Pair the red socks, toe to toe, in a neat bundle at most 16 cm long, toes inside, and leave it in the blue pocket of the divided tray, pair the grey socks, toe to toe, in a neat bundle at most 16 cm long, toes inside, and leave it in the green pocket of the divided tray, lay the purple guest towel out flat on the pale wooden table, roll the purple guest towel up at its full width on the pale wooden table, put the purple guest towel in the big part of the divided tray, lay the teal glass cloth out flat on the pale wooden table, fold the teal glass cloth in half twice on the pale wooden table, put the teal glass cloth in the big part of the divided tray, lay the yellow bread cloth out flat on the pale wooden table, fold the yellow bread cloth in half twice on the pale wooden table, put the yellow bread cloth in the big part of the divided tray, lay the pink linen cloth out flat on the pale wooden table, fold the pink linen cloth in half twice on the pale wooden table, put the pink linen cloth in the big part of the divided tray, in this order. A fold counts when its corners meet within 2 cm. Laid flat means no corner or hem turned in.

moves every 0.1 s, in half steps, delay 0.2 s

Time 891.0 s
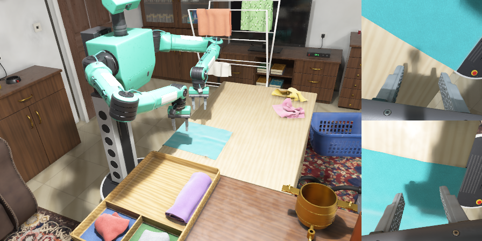C530 R485691557500600499403500523054e433613484 L514692612500600500403500523054e543624699

R533498481500530498500 L539498490500530500500
R521498485500522498500 L527498494500522500500
R509498494 L512498497500512498500
R502498498500504500500 L502498500
hold
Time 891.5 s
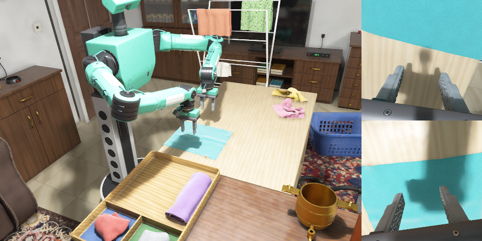C530 R493692552500600500412500548054e434614485 L524692609499600500412500548054e543623699

L498498500500500500500
hold
R497500503 L496502501
R486516503 L485516499
R473534506 L471534496
R460554506 L454550494
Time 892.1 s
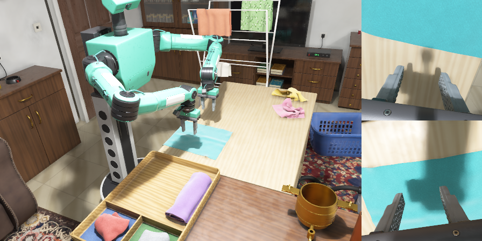C530 R492693552500600500412500548054e433615484 L523693609500600499412500548054e543623698

R453564510 L446560495e497534474
R455564512 L448562497
R462556512 L461556498
R473548510e499524504 L477548499
R487540505500500498500 L492536500
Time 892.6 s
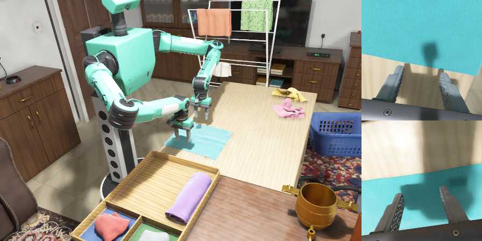C530 R482708554500600500412500548054e430623484 L512708608500600500413500548054e542632693

R496530501 L497530503
R496522501 L497524503
R498514500 L497516503
R500506500
L498500500500500500500
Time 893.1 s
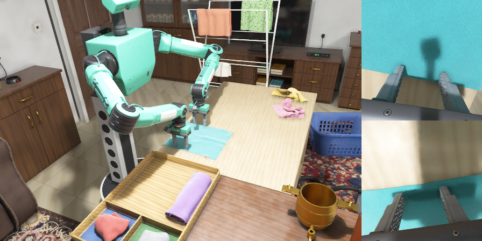C530 R481716555500600500412500548054e430627485 L511716608500600500412500548054e541637692

R500500500
hold
hold
R498498500 L500500502
R498500498 L501500504
R497502497 L501502506
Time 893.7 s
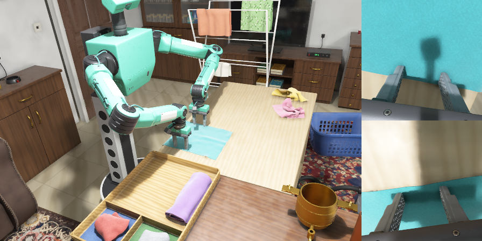C530 R481716554500600500412501548054e430627485 L511716608500600500413500548054e541637692

L501504504
R498504498 L498504500
L498504500
R498504498498500500490 L498504500500500500490
R498504498498500500490 L498504500500500500490
R498504498500500500490
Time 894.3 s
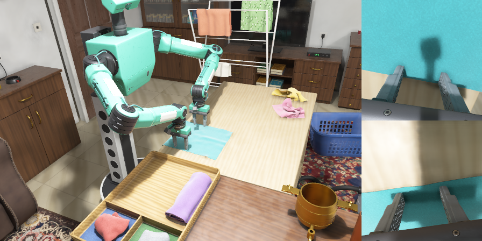C530 R481716554500600500412501548054e430627485 L511717608500600500413500548054e541637693

R500502500500500500503 L500504500500500500504
R500502500500500500494 L500504500500500500495
R498504500500500500490 L498502500500500500490
L498502500500500500490
R498502500500500500503 L498504500500500500503
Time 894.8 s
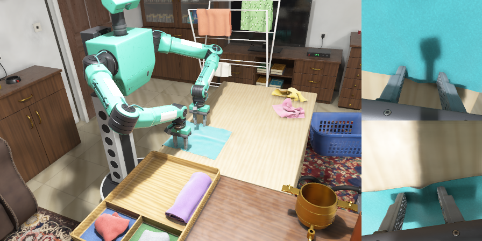C530 R481716554500600500412500548037e430627485 L511717608500600500413500549039e541637692

R498502500500500500495 L498502500500500500493
R498504500500500500490 L498502502500500500490
L498504502500500500490
R496502501500500500504 L498504500500500500503
R498502500500500500496 L498502500500500500494
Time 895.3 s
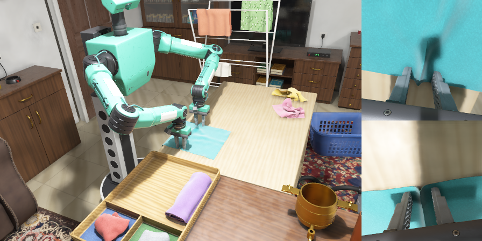C530 R481716554500600500412500548030e430627485 L511717608500600500413500549031e541637693

R498504500 L498504500500500500490
L498504502500500500490
L498502502500500500503
hold
R498502500
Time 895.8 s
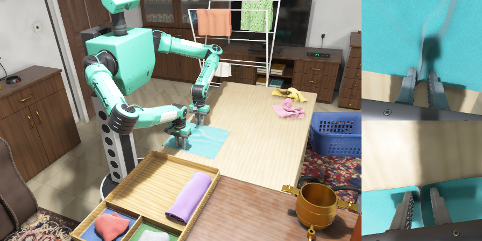C530 R481716554500600500412500548026e430627485 L511717608500600499413500549018e541637693

R498502500500500500490 L498504500500500500490
R498504500500500500490 L498504500500500500490
L498502500500500500496
R498502500498500500504 L498502502500500500503
L498504500
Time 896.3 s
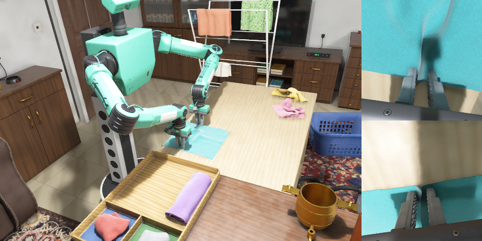C530 R481716554500600500412500548016e430627485 L511717608500600499413500549019e541637693

hold
R496504501500502500490 L498504502500500500490
R496504501500502500490 L498502500500500500490
R498504500500500500500
R498504500500500500503 L500504500500500500504
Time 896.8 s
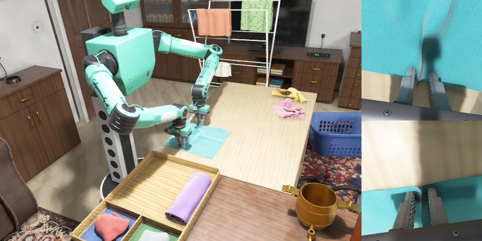C530 R481716554500600499412501548011e430628485 L511717608500600499413500549010e541637693

R498502500500500500497 L500504500500500500497
hold
R498504500
L497502503500500500504
R498504500500500500495 L497504503500500500495
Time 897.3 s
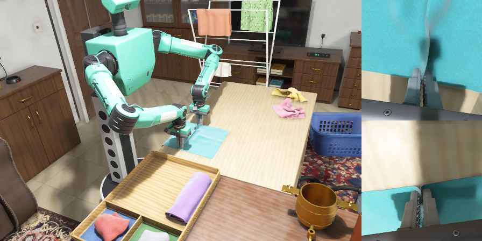C530 R481716554500600499412501548006e430628485 L511717608500600499413500549005e541637693

hold
R498502500
hold
R498504500
hold
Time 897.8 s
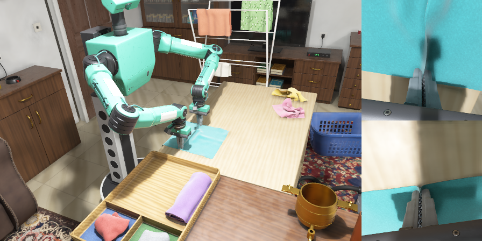C530 R481716554500600499412501548002e430628485 L511717608500600499413500549003e541637693

L498502500
hold
hold
hold
hold
